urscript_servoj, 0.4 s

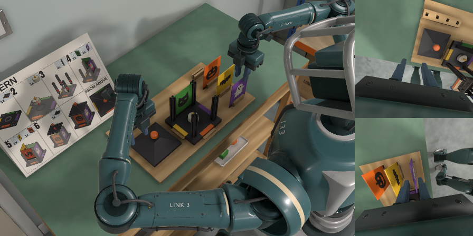R joints 98 50 -91 116 -83 93 -24, 405 -190 149, 1 0 -100, -100 1 -1, 22. L joints 102 53 -89 103 -81 98 -129, 450 244 191, 0 0 -100, -1 -100 0, 40. Torso joints 355. Base. Camera -59 594 1050, 43 -44 -79, -72 -70 -1
servoj([1.7137, 0.8765, -1.5837, 2.0163, -1.4514, 1.6156, -0.4225]) # right
rq_move(203) # right
servoj([1.7771, 0.9212, -1.5546, 1.8046, -1.4083, 1.7142, -2.2573]) # left
rq_move(163) # left
set_torso([0.355])
set_base([0.000, 0.000, 0.0000])

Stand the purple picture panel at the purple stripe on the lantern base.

servoj([1.6619, 0.8802, -1.6103, 2.0245, -1.5097, 1.5713, -0.4215]) # right
